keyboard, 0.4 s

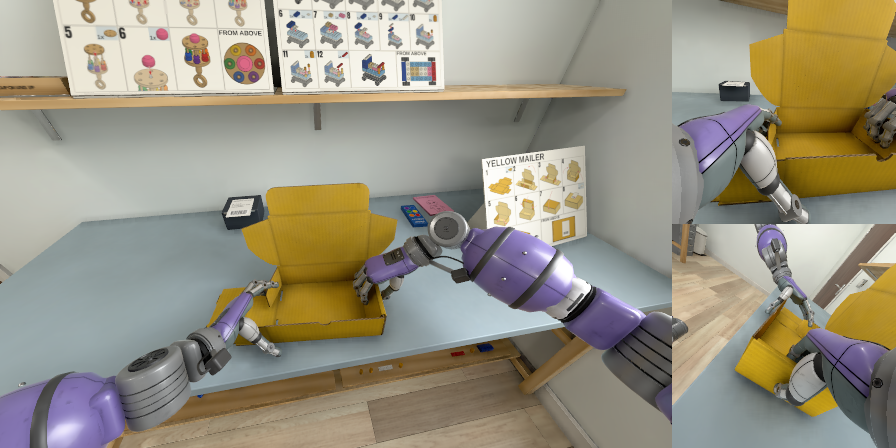R 89 440 321, -14 99 -1, -99 -14 -6, 17, tips 15 35 123, 21 66 125, 4 67 125, -12 67 121. L -130 446 280, 61 72 33, 24 24 -94, 96, tips 15 23 117, 24 -117 117, 3 -124 116, -12 -113 118. Base. Head -6 35. Camera 479, 0 58 81, 100 0 0

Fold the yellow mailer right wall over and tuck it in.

R> r1 x17
